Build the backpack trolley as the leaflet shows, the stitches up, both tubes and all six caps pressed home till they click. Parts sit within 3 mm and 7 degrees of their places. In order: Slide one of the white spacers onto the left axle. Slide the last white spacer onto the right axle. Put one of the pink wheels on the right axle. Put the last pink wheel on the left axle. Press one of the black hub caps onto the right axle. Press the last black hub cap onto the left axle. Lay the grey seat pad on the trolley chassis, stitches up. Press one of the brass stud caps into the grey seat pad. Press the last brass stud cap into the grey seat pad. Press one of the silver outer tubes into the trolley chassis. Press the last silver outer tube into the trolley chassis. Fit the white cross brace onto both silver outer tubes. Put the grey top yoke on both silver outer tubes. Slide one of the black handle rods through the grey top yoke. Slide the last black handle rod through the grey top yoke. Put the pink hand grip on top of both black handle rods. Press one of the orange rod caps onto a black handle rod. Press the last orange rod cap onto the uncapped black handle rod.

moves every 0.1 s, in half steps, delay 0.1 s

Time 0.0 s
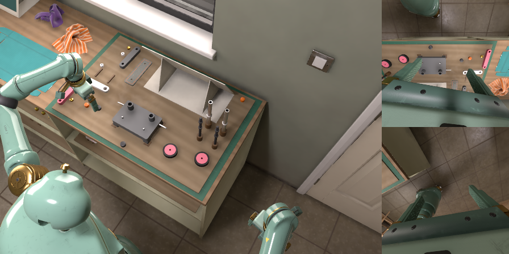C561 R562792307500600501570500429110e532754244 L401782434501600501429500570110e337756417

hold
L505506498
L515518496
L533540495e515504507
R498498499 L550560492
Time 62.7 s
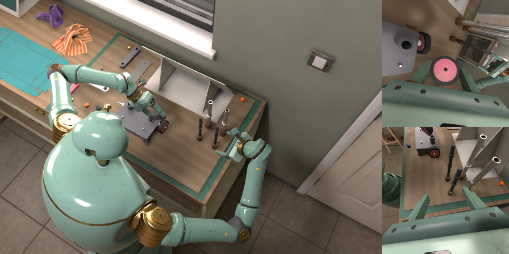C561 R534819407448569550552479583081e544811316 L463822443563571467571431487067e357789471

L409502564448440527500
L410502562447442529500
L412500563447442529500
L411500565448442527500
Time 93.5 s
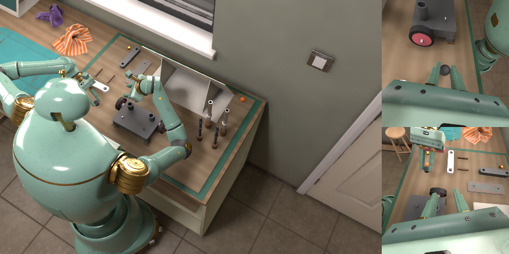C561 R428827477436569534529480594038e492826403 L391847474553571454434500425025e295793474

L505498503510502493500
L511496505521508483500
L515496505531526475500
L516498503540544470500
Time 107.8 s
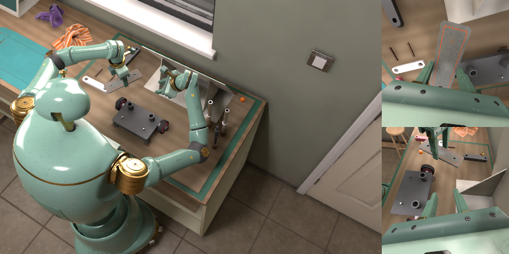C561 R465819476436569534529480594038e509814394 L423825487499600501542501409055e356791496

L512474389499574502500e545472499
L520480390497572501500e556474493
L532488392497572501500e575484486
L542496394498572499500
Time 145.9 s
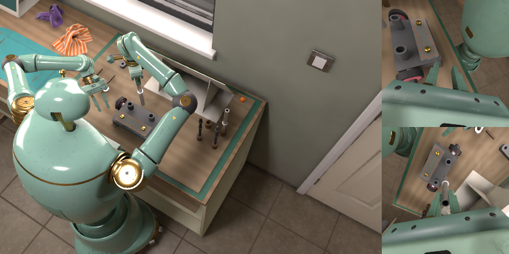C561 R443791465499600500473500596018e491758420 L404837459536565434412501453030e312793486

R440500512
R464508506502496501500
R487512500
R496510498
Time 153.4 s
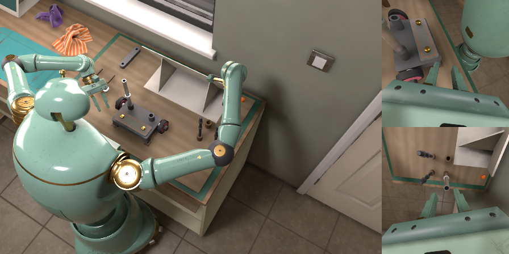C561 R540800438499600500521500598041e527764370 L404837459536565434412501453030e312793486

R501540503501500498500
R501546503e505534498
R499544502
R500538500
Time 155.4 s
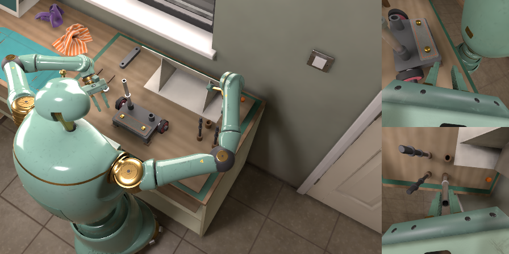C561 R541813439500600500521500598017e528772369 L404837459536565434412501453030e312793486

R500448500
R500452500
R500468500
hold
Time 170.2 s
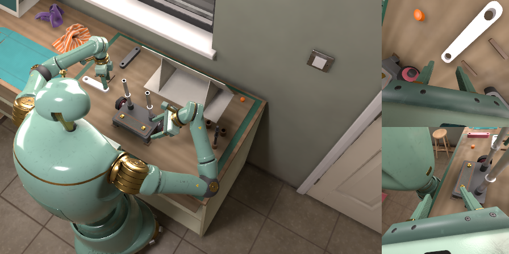C561 R462818422423564502503501600070e518819361 L397848503502597475506525597054e334811488

L458498516519536498500
L458498516519534498500
L458496514517534497500
L460494515517532497500
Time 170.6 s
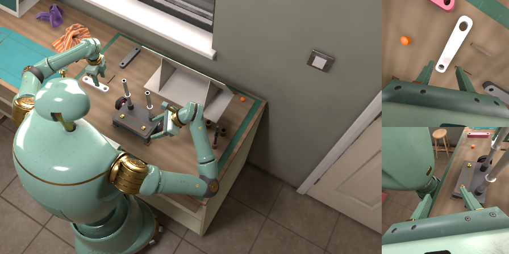C561 R462818422423564502503501600070e518819361 L387847507500599490535510593054e324811485

L466494513517530497500
L476498509514522498500
L484500506507514499500
hold
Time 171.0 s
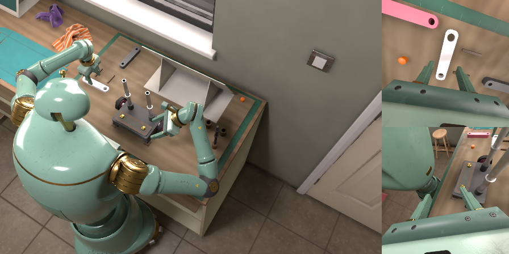C561 R462818422423564502503501600070e518819361 L382847509501600499550500587054e319813482

L497498501
L500498500502500501500
hold
hold
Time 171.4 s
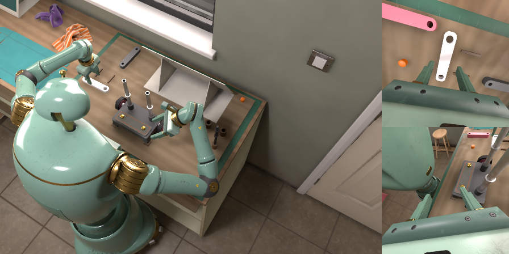C561 R462818422423564502503501600070e518819361 L381847509501600500551500586054e318813482

L499510497
L499524497
L500536496e504532482
L499540497500498500500e505536480
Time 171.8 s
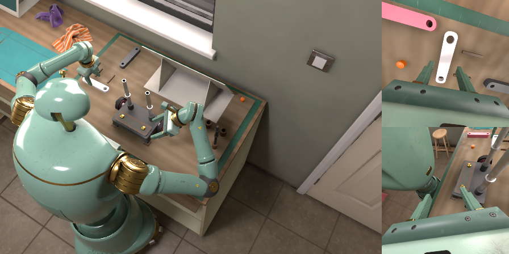C561 R462818422423564502503501600070e518819360 L382851509501600500551500586054e319816481

L499538497
L499534497
L499524497
L501516498
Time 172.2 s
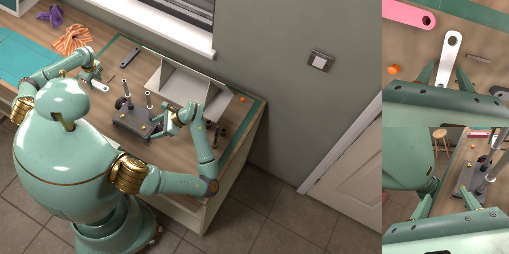C561 R462818422423564502503501600070e518819361 L381858508501600499550500587054e319821477

L500506500
hold
hold
L500498500500500500460
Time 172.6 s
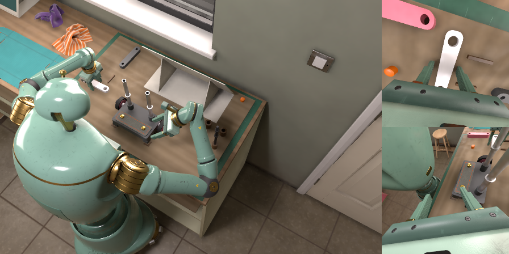C561 R462818422423564502503501600070e518819361 L381859509501600500550500587054e320822477

L500500500500500500460
L501500498500500500460
L499500497500500500490
L498498499500500500490
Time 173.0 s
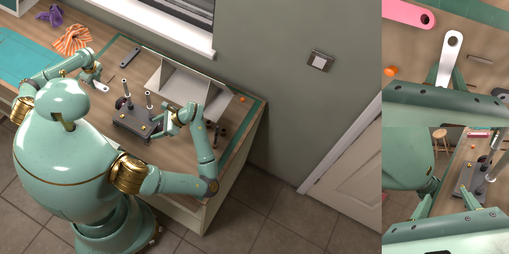C561 R462818422423564502503501600070e518819361 L382859508500600500550500587031e320822477

L500490500500500500490
L500480500
L500466500
L501458498
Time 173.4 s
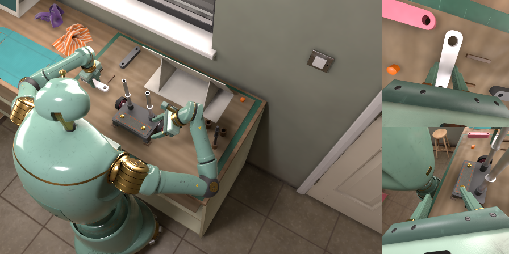C561 R462818422423564502503501600070e518819361 L381857509500600500550500587031e319821478

L500460500
L500472500
L501484498
hold
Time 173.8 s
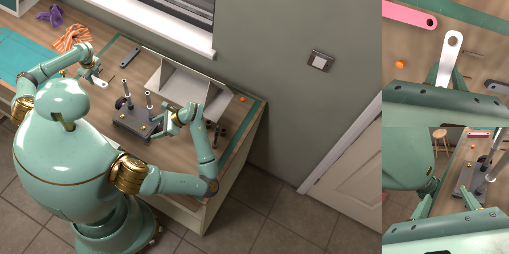C561 R462818422423564502503501600070e518819361 L382850509501600500550500587031e319815481

hold
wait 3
L504478495
L511454490
L519426482
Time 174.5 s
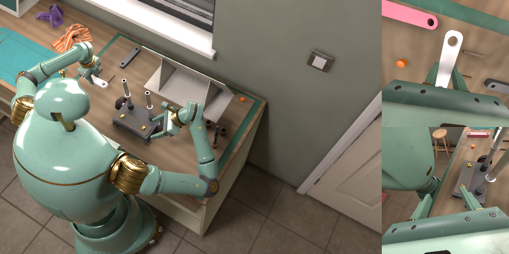C561 R462818422423564502503501600070e518819361 L382847508500600500550500587031e319811483

L527406475498502499500
L530396474e516406538
L530394474e517396534
L531394475e521394527
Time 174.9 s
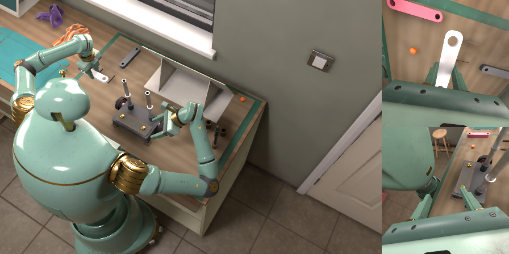C561 R462818422423564502503501600070e518819360 L388828503500600500551500586031e322793491

L531396475e524398520
L531396475e527396513
L530398472e524396505
L535402468501502498500e529400498
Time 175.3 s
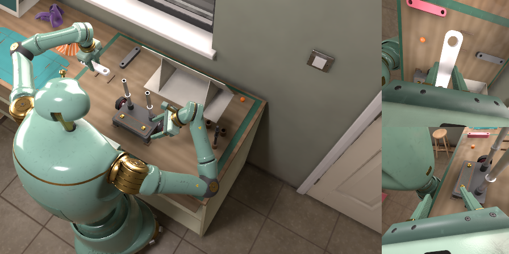C561 R462818422423564502503501600070e518819361 L394807498501600499551500586031e327772494

L541414464e537414495
L551434457
L557454452
L567468445
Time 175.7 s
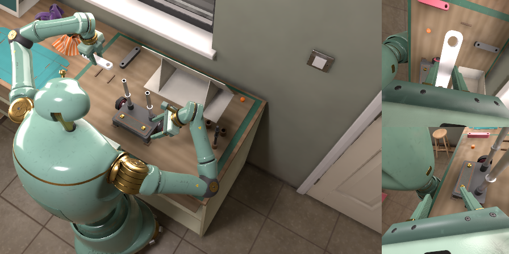C561 R462818422423564502503501600070e518819361 L402792491501600500551500586031e334759493

L574478439
L579488433500502500500
L583496430
L584498428
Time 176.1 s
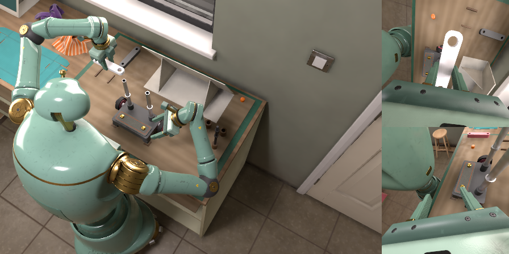C561 R462818422423564502503501600070e518819361 L420787478500600500552500585031e354750491

L583500430e592492481
L581500434
L575504438
L554510454
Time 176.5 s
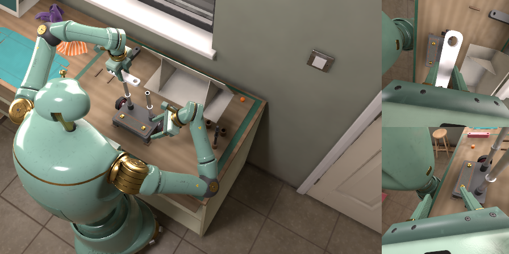C561 R462818422423564502503501600070e518819361 L437787464500600500552500585031e373747486

L532516473
L514516489
L503512497
hold
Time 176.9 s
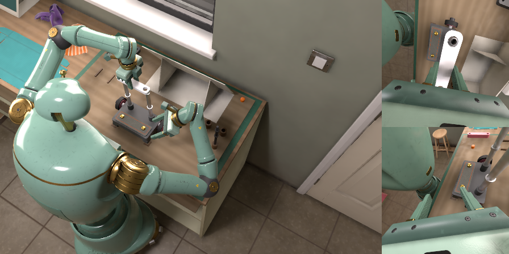C561 R462818422423564502503501600070e518819361 L443790459501600500552500585031e378749485

hold
hold
L504504502
L508510506497502501500
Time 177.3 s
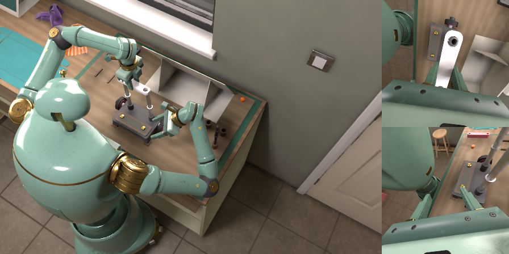C561 R462818422423564502503501600070e518819361 L443791459501600500552500585031e378750485

L508514506
L505512504
L500508500500500500500
hold
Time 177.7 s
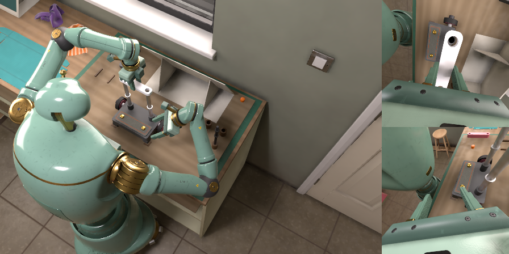C561 R462818422423564502503501600070e518819361 L445793460500600498553501585031e379752486

hold
hold
L498498499499500502500
L498498499499498502500
L498498499
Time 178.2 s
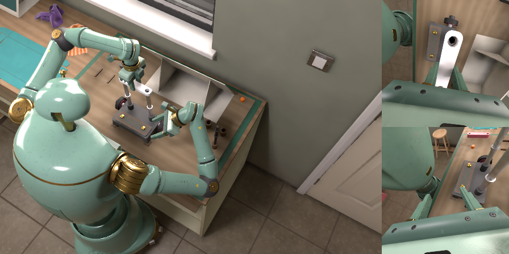C561 R462818422423564502503501600070e518819361 L444793460499600498553502585031e379752486

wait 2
L498500499
hold
L498504499
L498508499
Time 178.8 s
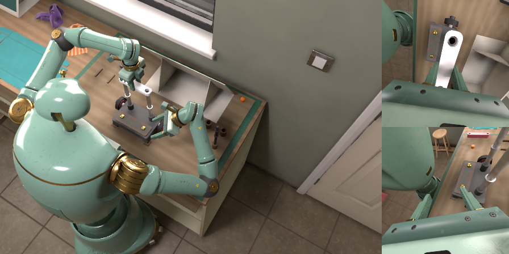C561 R462818422423564502503501600070e518819361 L444794460499600498552502585031e379752486

L498508499
L498506499
hold
hold
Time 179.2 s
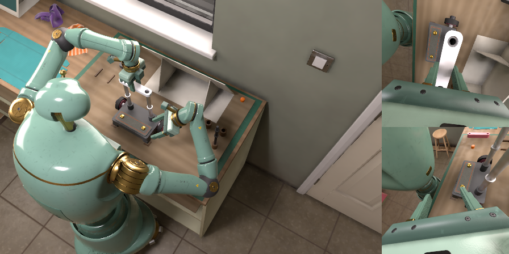C561 R462818422423564502503501600070e518819361 L444795460499600498552502585031e379753486

hold
L498508499
L498522499
L498538499
L501550498
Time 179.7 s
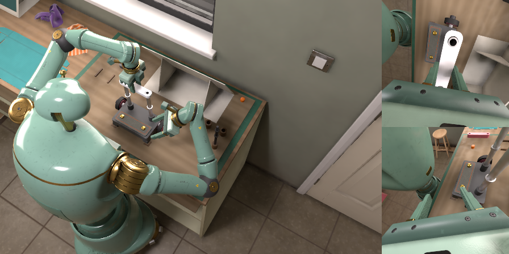C561 R462818422423564502503501600070e518819361 L444799460499600498552502585031e379754487

L501558498e506550511
L501558498
L501556498
L501554498
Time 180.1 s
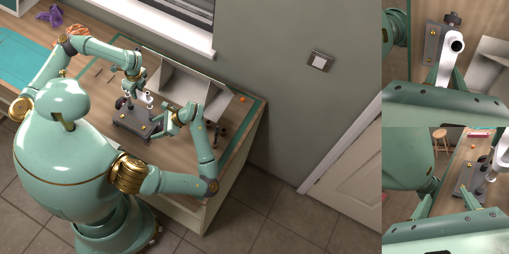C561 R462818422423564502503501600070e518819361 L444812460499600498552502585031e380766489

L499544497
L499532497
L499518497
L499510497
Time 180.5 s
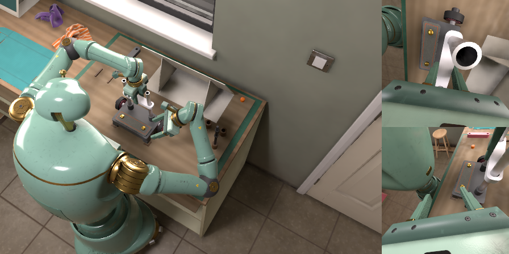C561 R462818422423564502503501600070e518819361 L444820459499600498552502585031e380771490

hold
L498500499
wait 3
L498500499500500500514
L498500499500500500513
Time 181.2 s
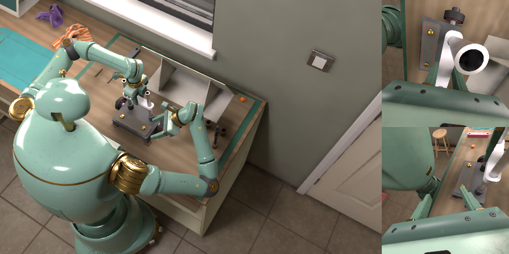C561 R462818422423564502503501600070e518819361 L444820459499600498552502585031e380771490

hold
hold
L500490500
L500474500
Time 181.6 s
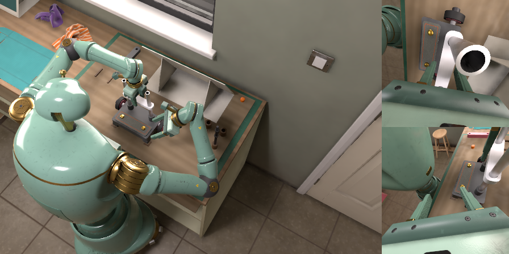C561 R462818422423564502503501600070e518819361 L444820459499600498552502585044e380771490

L500452500
L498434499
L499422497
L499418497
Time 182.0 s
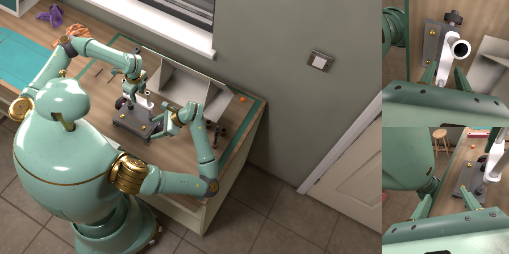C561 R462818422423564502503501600070e518819361 L444809459499600498552502585044e379761489

L497420501e498448486
L497426505e497454488
L495438524506500496510e485466493
L488456554512500492500
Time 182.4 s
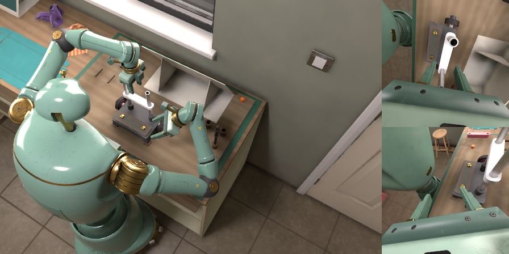C561 R462818422423564502503501600070e518819361 L444793460500600498552502585046e378751486

L480478581516504490500
L477492602518508489500
L475498612517520492500
L475498616512534497500
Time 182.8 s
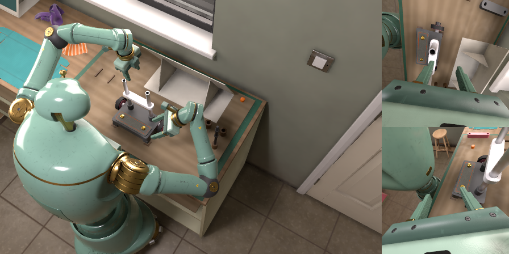C561 R462818422423564502503501600070e518819361 L441789475506599508554490583054e370753489

L475500616510546502500
L476500614508554506500
L478500611507558508500
L477502608507558508500
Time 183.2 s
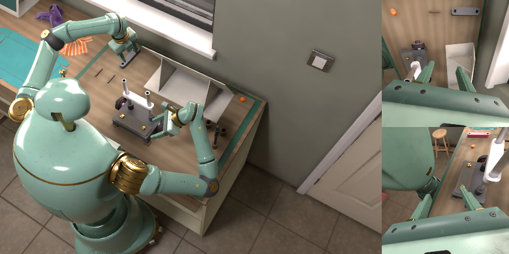C561 R462818422423564502504501600070e518819361 L435789502509599512580485558054e364764494

L476514601507560508500e499532506
L477528593507560508500e496530505
L479544583507560508500e503548503
L482562573507560508500
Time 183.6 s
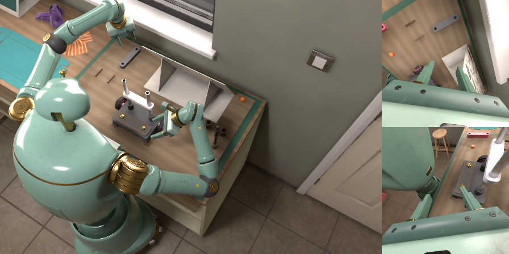C561 R462818422423564502503501600070e518819360 L429793523509599512598489519054e364771495

L486582564507558508500
L489596557507558508500
L490602550507558508500
L489604548508558506500
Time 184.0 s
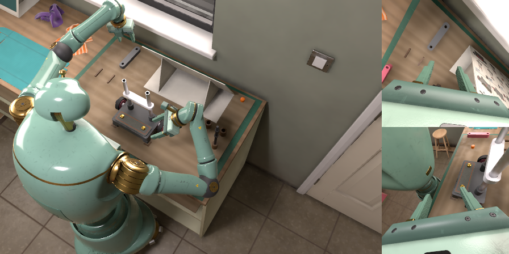C561 R462818422423564502504501600070e518819360 L427807535508599512598494482054e366783495

L486604549512550503500
L487604551515538500500
L489600552518524495500
L492592547520512489500
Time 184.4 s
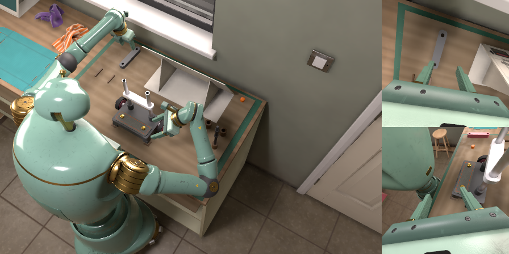C561 R462818422423564502503501600070e518819360 L424831548510598516585500447054e365800492

L494574537519504487500
L498550528516500490500
L501526516510500493500
L502510505
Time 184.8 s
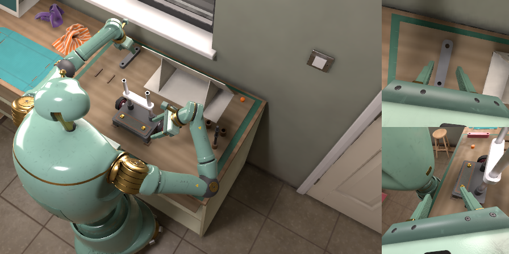C561 R462818422423564502503501600070e518819360 L423845555517595527583500445054e361807490

hold
hold
L500512496
L499528493
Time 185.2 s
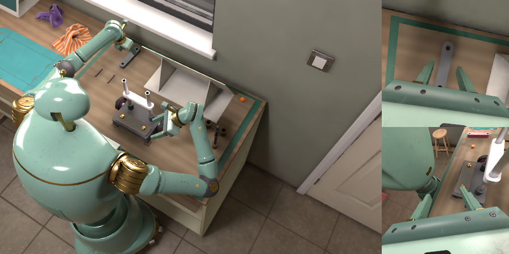C561 R462818422423564502503501600070e518819360 L423846555518594528583500444054e361808490

L498536495
L497534497
L499532497
L499528497
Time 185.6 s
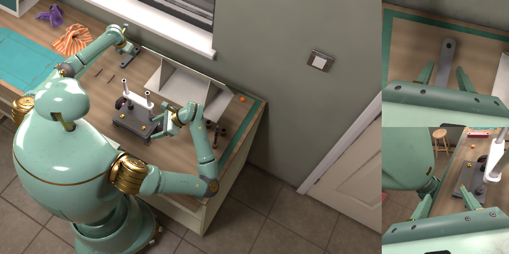C561 R462818422423564502503501600070e518819360 L422853554518594528583500444054e360811489

L501522498
L500516500
hold
hold
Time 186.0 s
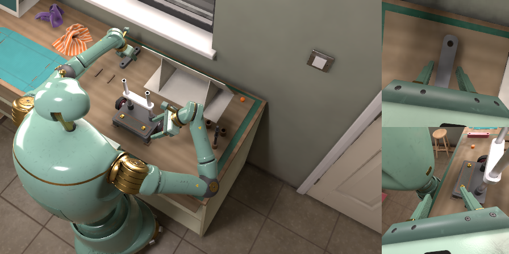C561 R462818422423564502503501600070e518819360 L422858555518594528583500444054e360812488

hold
L498498499500498500460
L498498499500498500460
L500498500500500500460
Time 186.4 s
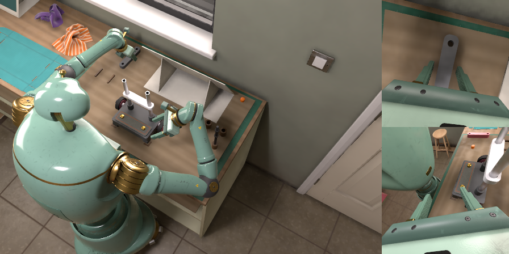C561 R462818422423564502503501600070e518819360 L422858555518594528584500445031e360812488

L501498498500500500469
hold
hold
L498494499
L498486499
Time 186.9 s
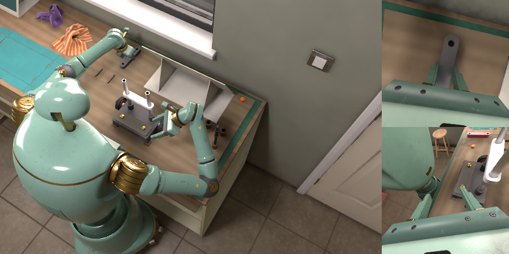C561 R462818422423564502503501600070e518819360 L422858554518594528584500445032e360812488

L498472499
L498458499
L498454499
L498464499
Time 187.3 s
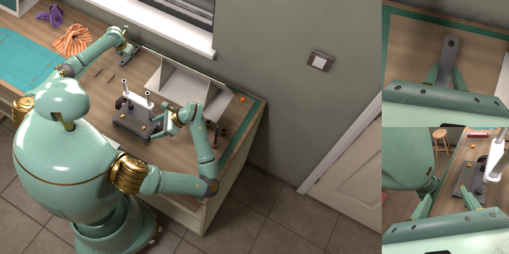C561 R462818422423564502503501600070e518819360 L422852554518594528584500445032e360810489

L498478499
L498490499
hold
hold
